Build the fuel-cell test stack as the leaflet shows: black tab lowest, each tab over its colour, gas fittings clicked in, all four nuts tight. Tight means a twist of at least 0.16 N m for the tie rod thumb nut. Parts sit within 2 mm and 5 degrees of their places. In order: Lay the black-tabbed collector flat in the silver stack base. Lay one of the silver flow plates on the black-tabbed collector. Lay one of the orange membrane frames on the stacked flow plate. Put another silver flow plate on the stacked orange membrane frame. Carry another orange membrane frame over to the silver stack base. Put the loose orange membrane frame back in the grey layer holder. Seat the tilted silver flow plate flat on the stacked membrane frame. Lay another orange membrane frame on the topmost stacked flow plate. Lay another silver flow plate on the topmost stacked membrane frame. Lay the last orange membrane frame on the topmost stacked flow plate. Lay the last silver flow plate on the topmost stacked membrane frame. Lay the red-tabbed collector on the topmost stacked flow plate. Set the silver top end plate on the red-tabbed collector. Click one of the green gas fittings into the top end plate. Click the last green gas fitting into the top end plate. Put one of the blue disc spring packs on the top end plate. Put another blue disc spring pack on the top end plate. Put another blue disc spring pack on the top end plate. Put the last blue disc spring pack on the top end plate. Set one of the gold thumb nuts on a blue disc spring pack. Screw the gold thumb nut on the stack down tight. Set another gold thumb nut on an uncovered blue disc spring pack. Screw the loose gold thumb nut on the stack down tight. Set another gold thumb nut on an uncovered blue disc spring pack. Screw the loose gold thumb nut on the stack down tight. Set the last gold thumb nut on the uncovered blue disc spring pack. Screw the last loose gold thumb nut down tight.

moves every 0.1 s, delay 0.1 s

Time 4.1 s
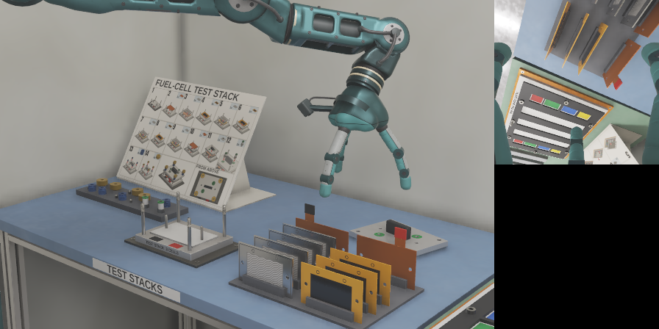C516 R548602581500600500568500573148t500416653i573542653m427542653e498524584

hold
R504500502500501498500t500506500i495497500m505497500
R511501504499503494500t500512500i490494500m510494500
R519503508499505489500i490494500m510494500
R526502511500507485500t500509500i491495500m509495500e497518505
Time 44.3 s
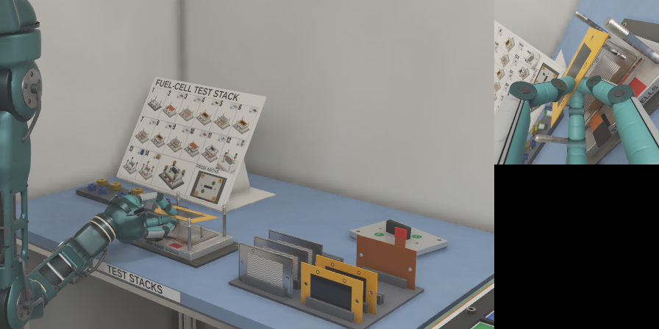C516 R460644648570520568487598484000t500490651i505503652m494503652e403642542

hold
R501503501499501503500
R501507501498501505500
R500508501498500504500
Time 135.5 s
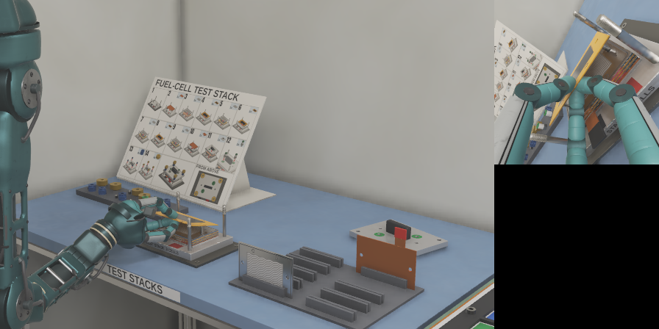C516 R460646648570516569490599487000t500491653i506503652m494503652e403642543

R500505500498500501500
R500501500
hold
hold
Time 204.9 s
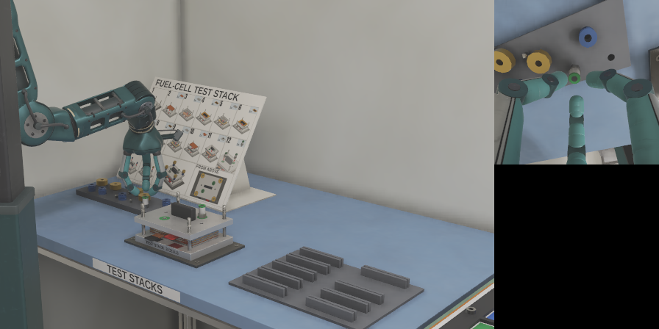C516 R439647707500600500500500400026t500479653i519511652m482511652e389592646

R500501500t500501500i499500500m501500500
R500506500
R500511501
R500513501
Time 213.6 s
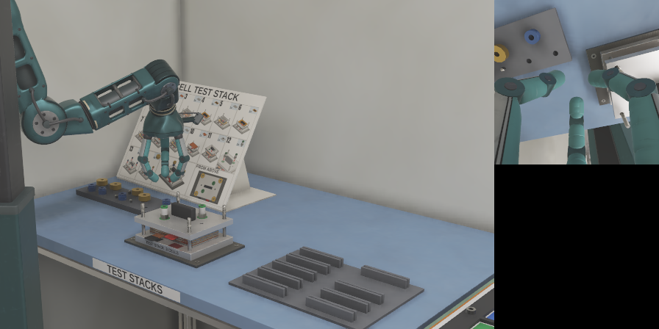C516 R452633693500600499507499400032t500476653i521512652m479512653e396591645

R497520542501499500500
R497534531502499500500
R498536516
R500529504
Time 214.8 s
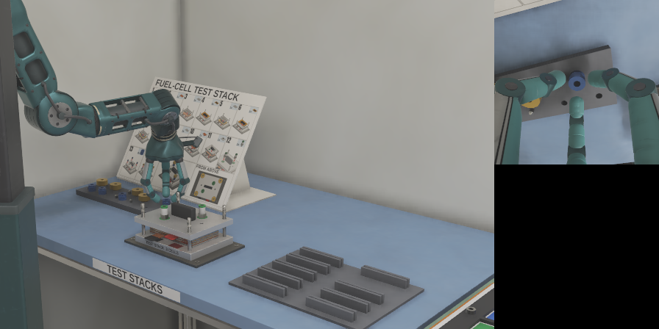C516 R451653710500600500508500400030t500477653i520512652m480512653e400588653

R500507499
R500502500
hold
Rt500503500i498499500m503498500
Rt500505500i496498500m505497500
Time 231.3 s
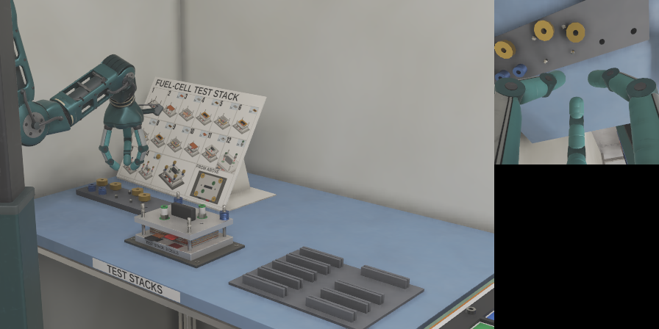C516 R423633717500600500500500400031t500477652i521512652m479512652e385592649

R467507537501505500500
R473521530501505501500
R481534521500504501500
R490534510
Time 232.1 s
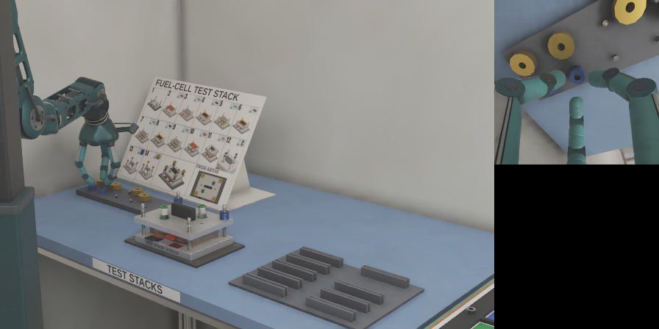C516 R407649734500600499492499400031t500477652i521512652m479512652e383591655

hold
R501506500
R501513500500501500500i499500500
R501514500
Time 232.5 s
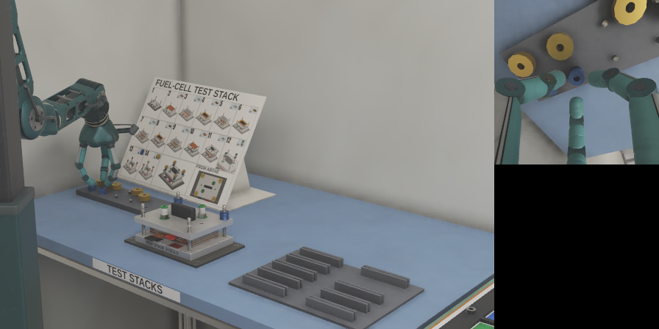C516 R407650733500600500492500400031t500477652i521512652m479512652e382591654

R501512500
R501508500
hold
hold
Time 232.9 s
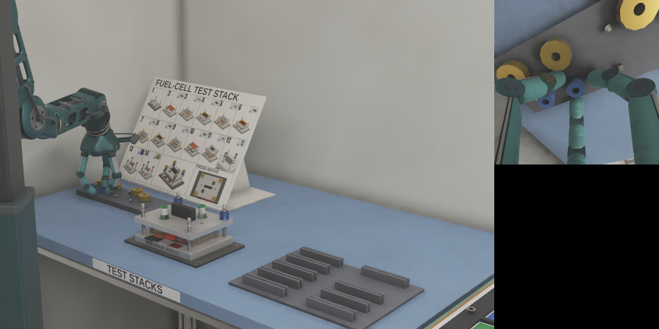C516 R408655734500600500491500400030t500477652i520512652m479512652e383591655

Rt500503500i499499500m502499500
Rt500505500i497498500m504498500
hold
Rt500505500i497498500m504498500
Rt500505500i496498500m504498500
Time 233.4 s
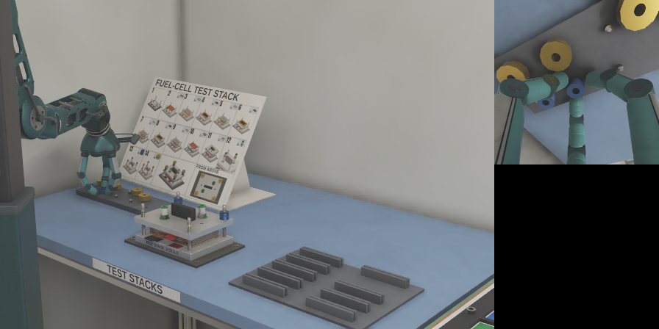C516 R408655733500600500491500400024t500481652i518510652m482510652e383591655

Rt500505500m504498500
Rt500499500i496498500m504497500
Rt500499500i496498501m501500500
Rt500505498i496498498m505497497
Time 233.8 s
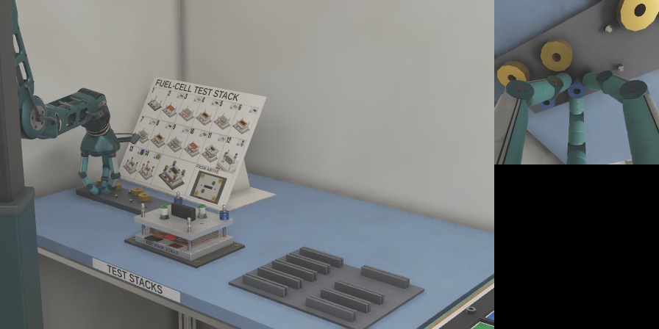C516 R408655734500600500491500400017t500483653i515509653m485508653e383591655

Rt500512495i489494493m512493493
Rt500516493i483490489m519489489
R499500500t500516492i482490489m519489488
R499498499
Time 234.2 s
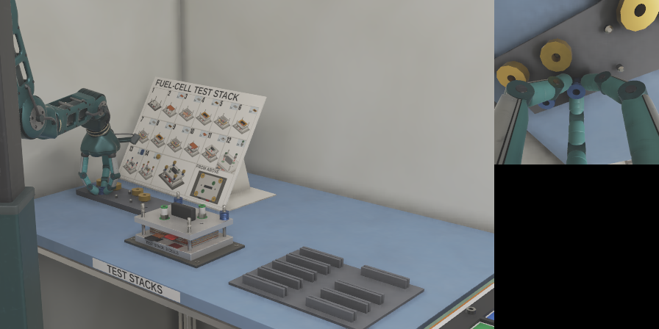C516 R408655734500600500491500400014t500485652i513507651m486508652e383591655

R500487499i484491490m519489488
R501473498500501500500
R505461492500502500500
R510456483500504500500
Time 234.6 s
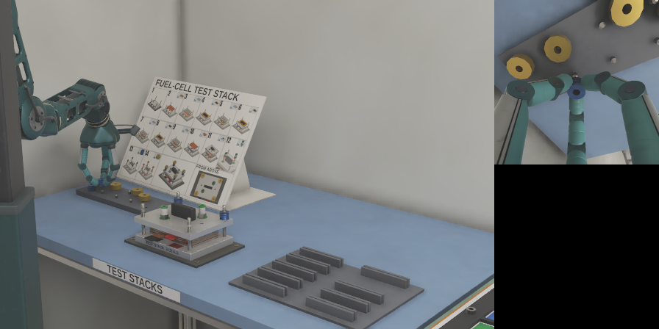C516 R409645732500600500489500401014t500486652i513507651m486508652e382592653

R517464471500505500500
R523475462500506500500
R527486457499506500500
R528495454499507500500
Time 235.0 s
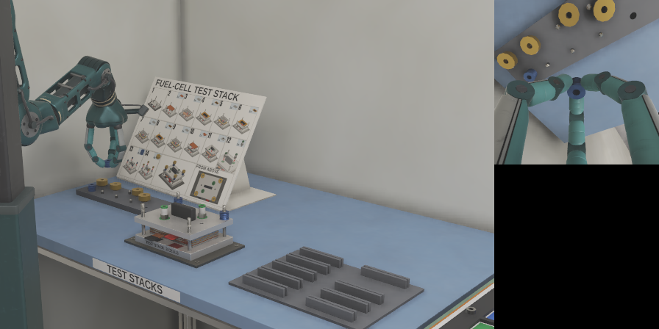C516 R418633717500600501481501402014t500486652i513507651m486508652e381593645

R528499453499507500500i484492491m520489488
R528500453499507500500i484492491m520489488
R529500453499508500500i484492491m520489488
R529500453499508499500i484492491m520490488
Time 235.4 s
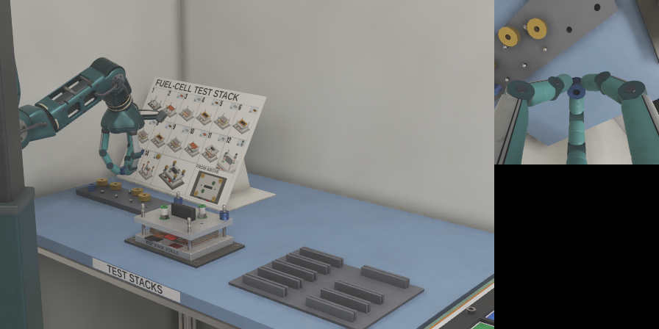C516 R430632699500600501471500404014t500486652i513507651m486508652e379594639

R528500454499508499500i484493491m520490488
R528500454500508500500t500515492i484493491m520490488
R528501453500508500500i484493491m520490488
R528501453499508500500i484493491m520490488
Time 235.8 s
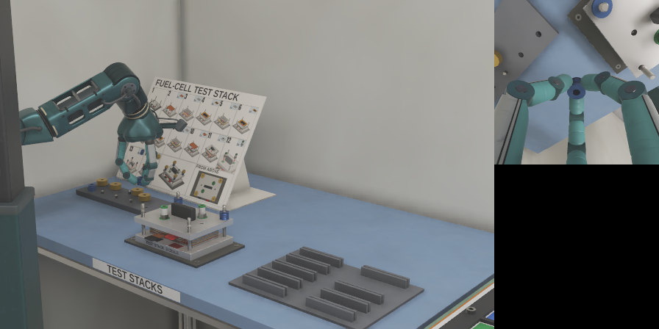C516 R442632678500600501460501409014t500486652i513507651m486508652e378594636

R529500454499507500500i484493491m520490488
R529499454499507499500i484493491m520490488
R528500454499507499500i484493491m520490488
R528500454499506500500i484493491m520490488
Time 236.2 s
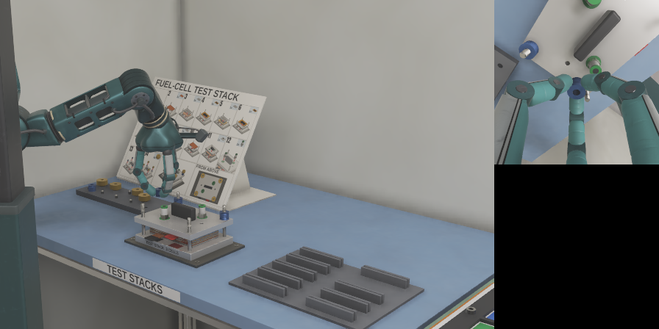C516 R457633656500600501448501414014t500486652i513507651m486508652e385594635

R528500454499505500500i484494491m520490488
R527500455499505500500i484494491m520490488
R522502464499503500500i484494491m520490488
R516504475i484494491m520490488
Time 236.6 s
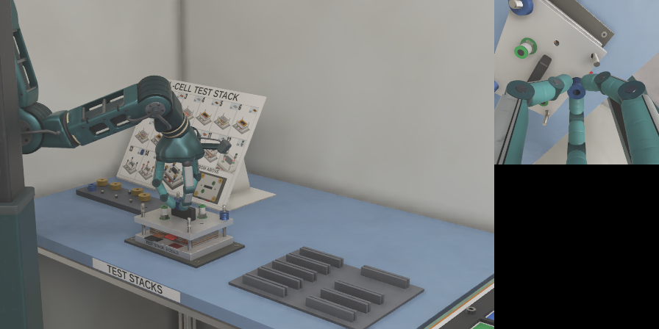C516 R468633639500600501443501418014t500486652i513507651m486508652e393592632

R508503487i484494491m520490488
Ri484494491m520490488
Ri483494491m520490488
Ri483495492m520490488
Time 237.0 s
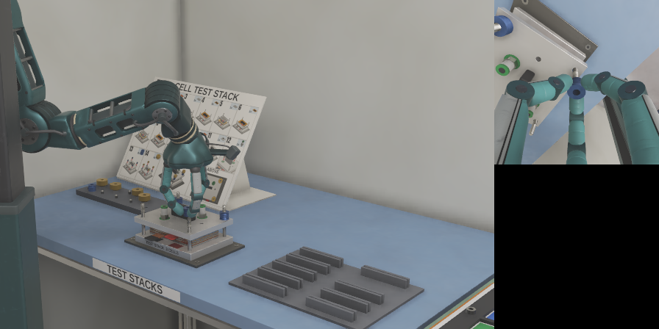C516 R471634634500600500443500418014t500486652i513507651m486508652e398591630

R500500501500501500500i483495492m520490488
R501501500501500501500i483495492m521490488
R501502500502500501500i483495491m521490488
R501503500502500501500i483495491m521491488
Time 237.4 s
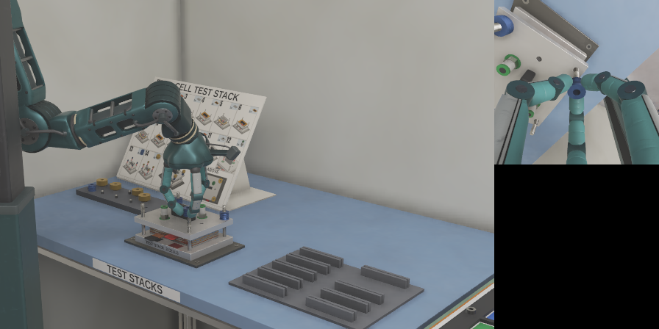C516 R471634634499600501443501418014t500486652i513507652m486508652e398591630

R500503500i483495491m521491488
R500505500i483495491m521491488
R500508500i483495491m521491488
R500511500i483495492m521491488
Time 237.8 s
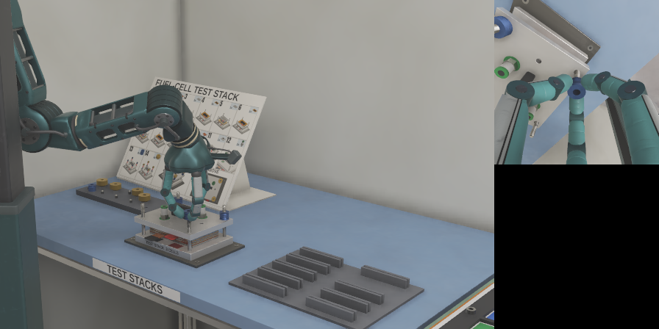C516 R471636634498600503443501418014t500486652i513507652m486508652e398591630

R500513500i483496492m521491488
R500514500t500516492i483496492m521491488
R500513500i483496491m521491488
R499508500i483496491m521491488
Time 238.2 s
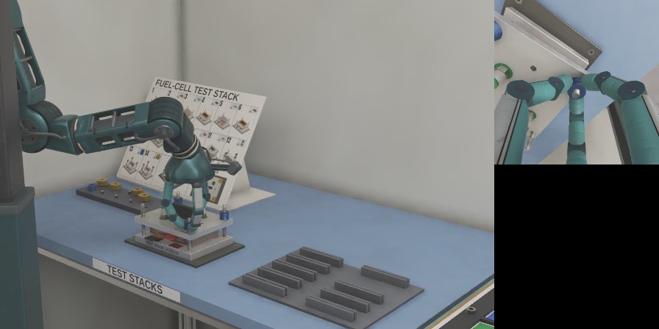C516 R471642634498600503443501418014t500486652i513507652m486508652e398591630

Ri483496491m521491488
Ri483496491m521491488
Ri483496492m521491488
Rt500512494i487496494m516493491
Rt500504498i495499498m506498497
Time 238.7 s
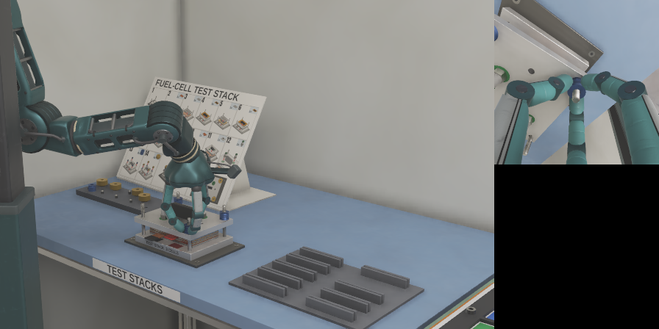C516 R471643634499600503443501418014t500486652i513507652m486508652e397591630

Rt500499500i501500500m499500500
Rt500499500i501501500
Rt500498500i502501500m499501500
Rt500498500i502501500m498501500
Rt500494500i505503500m495503500
Rt500493500i506503500m495503500
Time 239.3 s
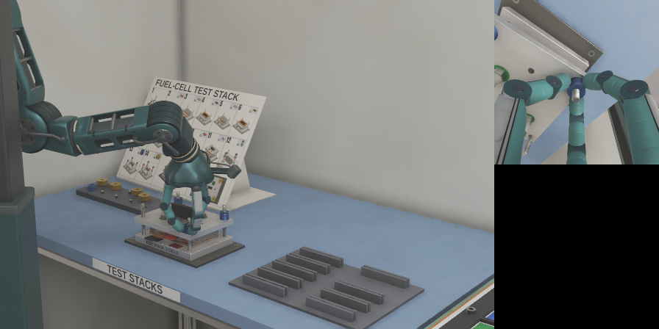C516 R471643634499600503443501418019t500483652i515509652m484509652e397591630

Rt500493500i507504501m495503500
Rt500495500
R501499501t500496501i501500501
R501494501t500501500i498499499m502499499
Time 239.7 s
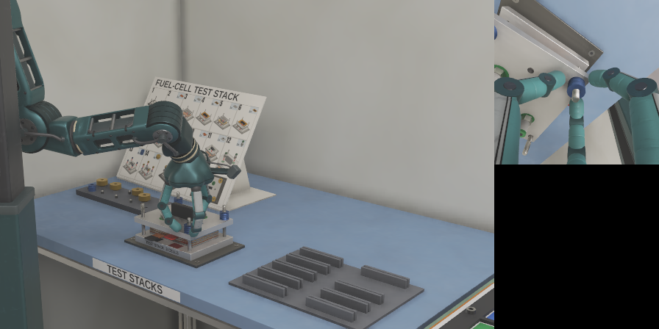C516 R471643634498600503443501418032t500476652i522512652m479512652e397591630

R501488500t500508497i490494496m509495496
R500485500t500514494i484491492m516491492
R499484500t500499501i502501501m498501501
R496483505
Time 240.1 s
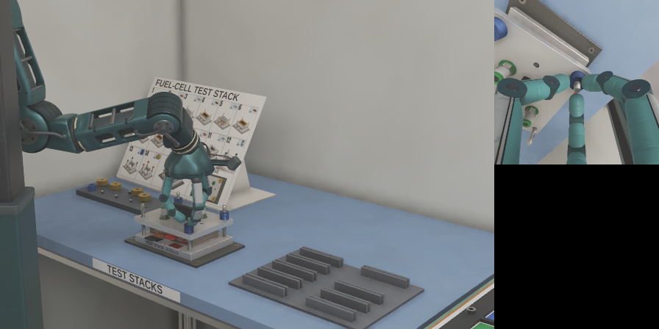C516 R471637634499600502443501418010t500485649i511506648m489506647e398591630

R493484512500499500500
R484490526500498500500
R475496539500496500500
R471499545500495500500
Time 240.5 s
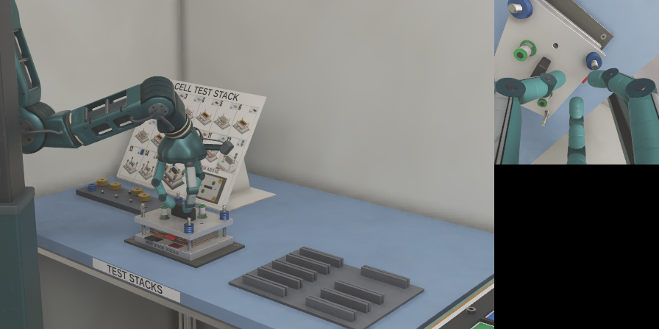C516 R466633642499600502445501417030t500477653i520512652m480512652e395592632

R471500545500494500500
R471500545500493500500
R471500545500493500500
R472501545501493500500
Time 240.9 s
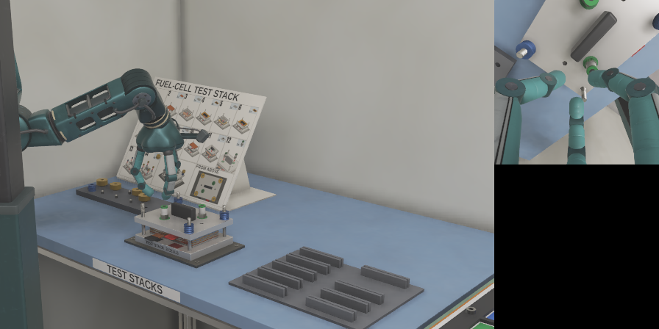C516 R452632662499600501453501412031t500477653i521512652m479512652e383594636

R471501545501492500500
R471500545501492500500
R472500545501492500500
R471500545500491500500
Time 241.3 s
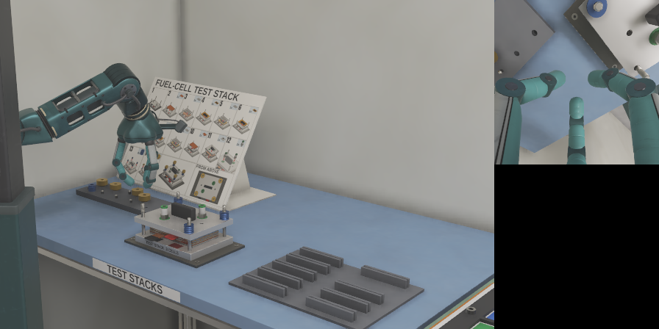C516 R439633682499600501464501407031t500477653i521512652m479512652e377594636

R471500545500491500500
R472500545501492500500
R472500545501492501500
R472500545501492500500
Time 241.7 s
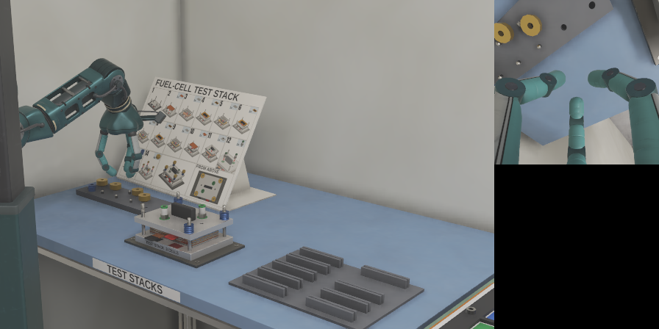C516 R424633704500600500478500402031t500477653i521512652m479512652e379594639

R471500545500492500500
R471500545500492500500
R472500545501493500500
R472501545501493500500
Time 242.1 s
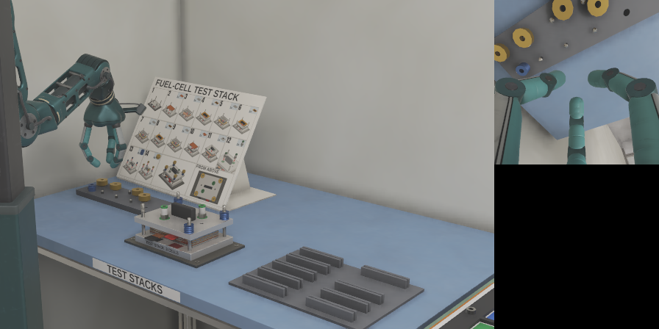C516 R413633721500600500488500401031t500477653i521512652m479512652e381593646

R472505543500494501500
R478520535500495501500
R484534525501495500500
R491535513
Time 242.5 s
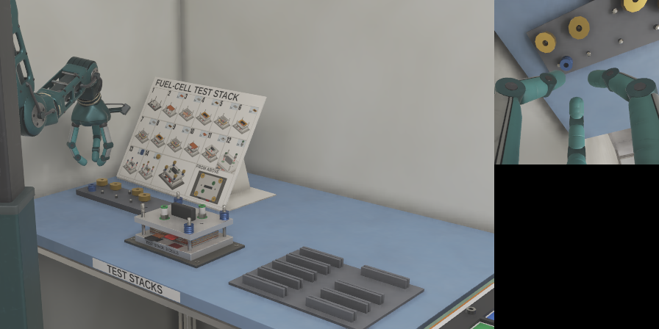C516 R401639738500600499497499400031t500476653i521512652m479512652e382591658

R497528503501498500500
R501516499
hold
hold
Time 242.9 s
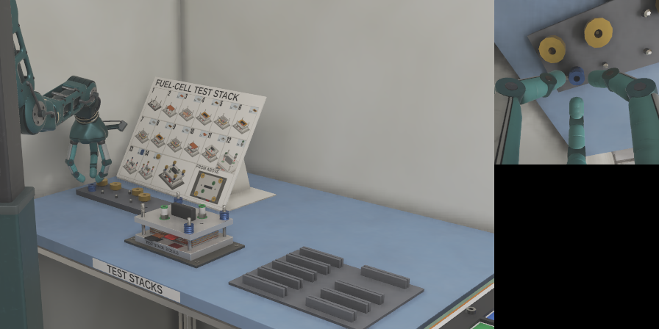C516 R400649740500600500500500400031t500476653i521512652m479512652e382590659

hold
R500506500t500501500
R500513500i499500500m501500500
R500514500
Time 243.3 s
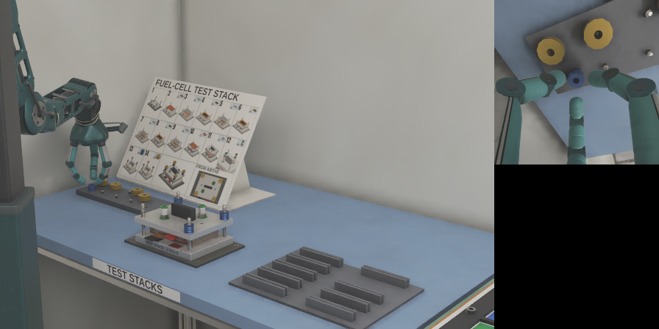C516 R400652740500600500500500400030t500477653i521512652m479512652e382590659

R501512500
R500508500
Rt500499500
Rt500499500
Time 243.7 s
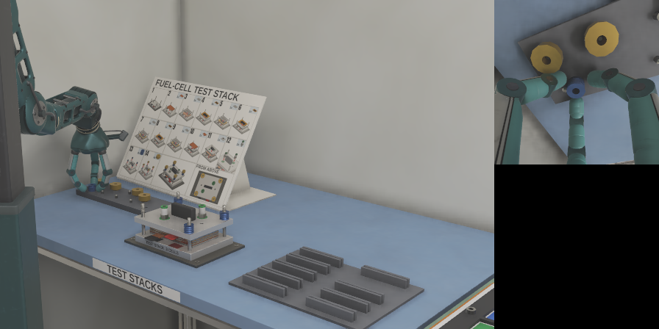C516 R400655740500600500500500400029t500477652i520512652m480511652e382590659

Rt500503500i498499500m501499500
Rt500505500i496498500m503498500
hold
Rt500505500i496498500m503498500
Rt500505500i496498500m503498500
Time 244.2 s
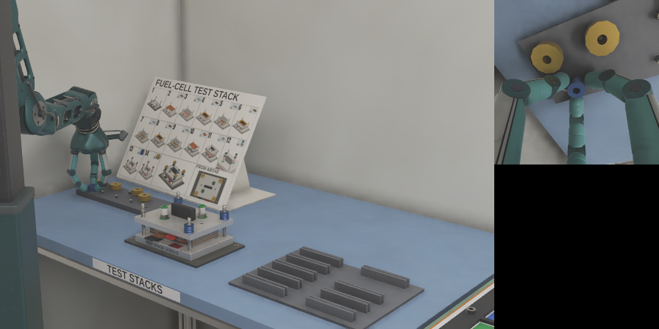C516 R400655740500600500500500400022t500482652i517510652m483510652e382590659

Rt500505500i496498500m503498500
Rt500505500i496498500m503498500
Rt500503499i497498499m503498499
Rt500508496i490494494m510494495
Rt500513492i483490489m517490490
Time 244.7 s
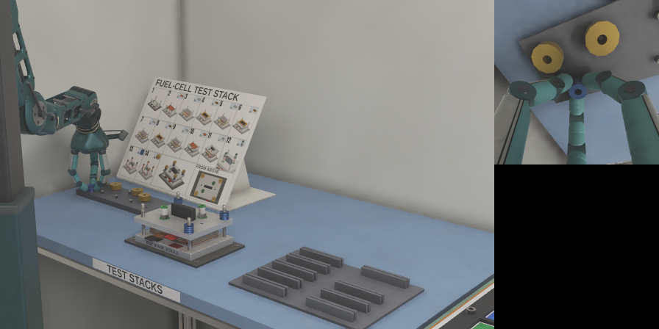C516 R400655740500600500500500400016t500486653i515508653m484509653e382590659

R500498500t500515492i481489488m519489489
R500486500t500513492i483490489
R501473498t500513493m518489489
R505462491
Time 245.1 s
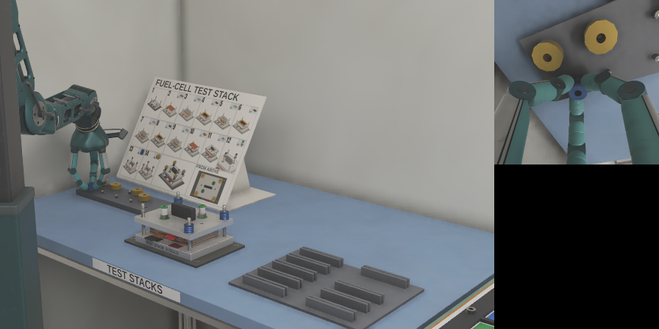C516 R400653740500600500500500400013t500487652i513507652m485509652e382590659

R509457482i483491490
R515464470
R521475459
R523487453
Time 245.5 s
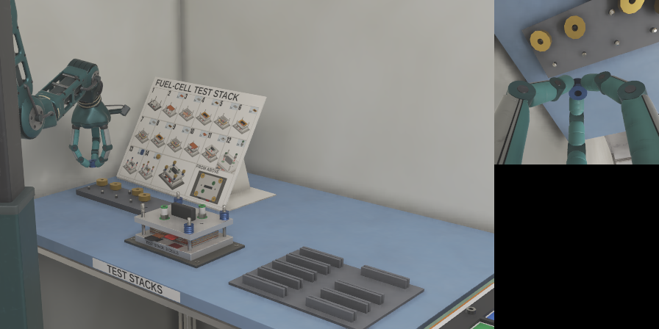C516 R404636732500600501500501400013t500487652i513507651m485509652e382592653

R524495451
R525500451
R525501452
R524500452
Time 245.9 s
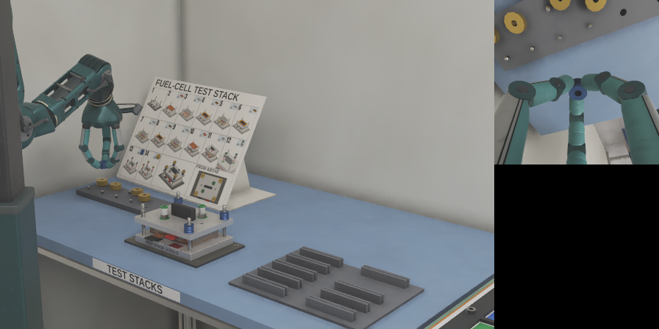C516 R417633709500600501500501400013t500487652i513507651m485509652e378594639

R525500451
R525501451
R525501451
R525501451i483492490m519489488
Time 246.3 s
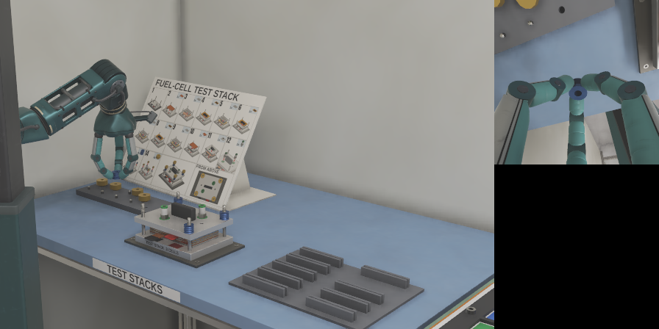C516 R428632687500600501500501400013t500487652i513507651m485509652e375594635

R525500451i483492490
R525500451i483492490
R524501453i483492490
R519503462i483492490
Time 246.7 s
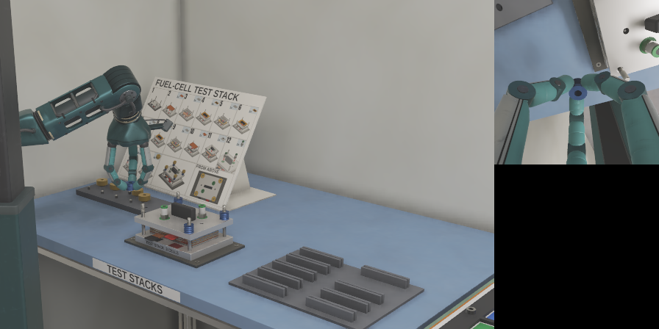C516 R438632669500600501500501400013t500487652i513507651m485509652e377594635

R514505472i483492490
R508503486i483492490
R503501496i483492490
Ri483492490
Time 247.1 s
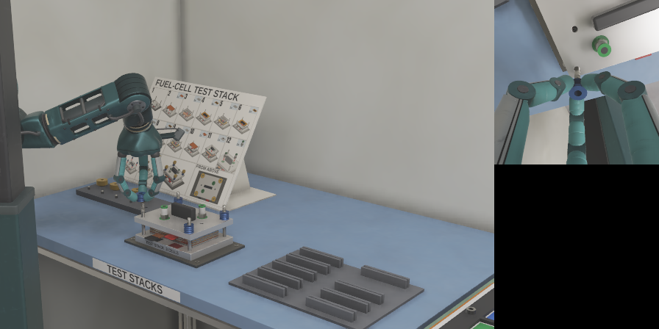C516 R444634656500600501500501400013t500487652i513507651m485509652e381594635

Ri483492490
Rt500512494i483492490
R501501502499500501500i483492490
R501503504498500502500i483493490
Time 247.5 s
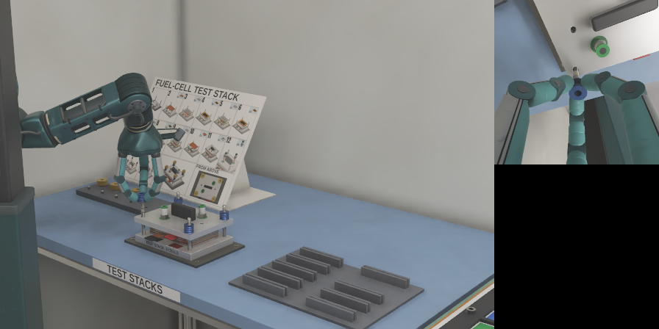C516 R444634656500600500500500400013t500487652i513507651m485509652e381594635

R501503503i483493490
R501503501i483493490
R500505500i483493490
R500507499i483493491
